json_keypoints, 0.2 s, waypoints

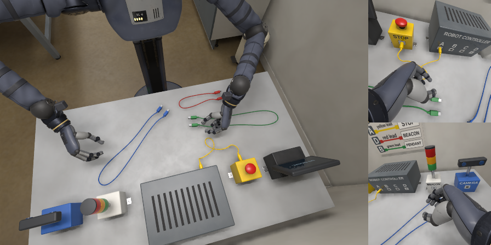R 496 -302 134, 18 67 -72, 97 -26 0, 26, tips 15 26 124, 21 67 125, 4 68 125, -12 68 122, -28 70 109. L 514 127 81, -17 -73 -67, -92 -13 37, 11, tips 15 -28 124, 15 -66 126, 6 -43 74, -10 -40 66, -22 -39 59. Base. Camera 758 -65 826, -36 13 -92, 29 96 2
{"right": {"points": [474.4, -382.5, 219.8, 474.1, -295.7, 133.7, 518.6, -307.8, 133.7], "thumb": [15.1, 26.2, 124.3], "index": [21.0, 67.1, 125.1], "middle": [4.1, 67.5, 125.4], "ring": [-12.4, 67.9, 121.7], "little": [-27.7, 70.4, 109.3]}, "left": {"points": [534.0, 214.5, 160.5, 499.3, 125.4, 86.4, 528.1, 129.5, 74.6], "thumb": [15.0, -28.2, 124.0], "index": [15.2, -65.6, 125.6], "middle": [6.0, -43.5, 74.2], "ring": [-10.1, -40.1, 65.9], "little": [-21.6, -39.2, 59.4]}, "base": [0.0, 0.0, 0.000]}

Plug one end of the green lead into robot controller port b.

{"right": {"points": [474.4, -382.3, 219.9, 474.4, -295.7, 133.8, 518.4, -307.6, 133.8], "thumb": [15.1, 25.4, 124.5], "index": [21.0, 66.8, 125.7], "middle": [4.0, 67.8, 125.4], "little": [-27.6, 69.5, 109.1]}, "left": {"points": [528.6, 217.1, 156.4, 487.2, 132.4, 80.2, 520.1, 132.2, 70.3], "thumb": [14.9, -26.1, 124.4], "index": [14.7, -67.4, 125.9], "middle": [5.9, -43.5, 74.6], "ring": [-10.2, -40.2, 66.4], "little": [-21.3, -39.3, 59.9]}}
